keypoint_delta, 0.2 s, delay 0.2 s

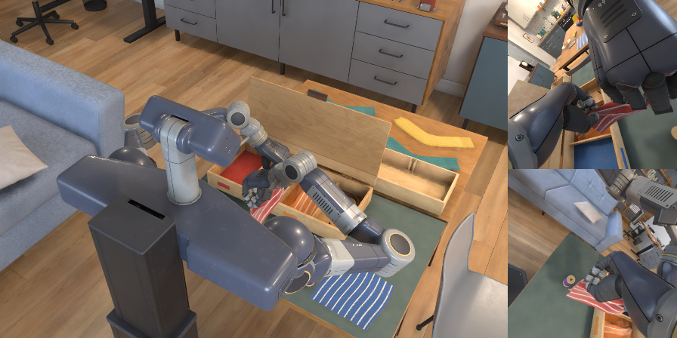R 0 1021 1010, -7 100 5, -80 -8 59, 0, tips 16 42 122, 21 56 125, 4 56 125, -13 52 122, -28 54 109. L 67 1022 1116, 6 100 2, -93 5 37, 0, tips 16 -42 122, 21 -56 125, 4 -56 124, -12 -52 122, -27 -55 110. Base. Camera 1207, 0 66 75, 100 0 0

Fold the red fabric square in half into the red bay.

R488497553494499503494498503t500505498i499496498m500499500r500500500l500501500 L483494556504500502504500502t500495498i500504499m500501500r500500500l500500500 B500500500
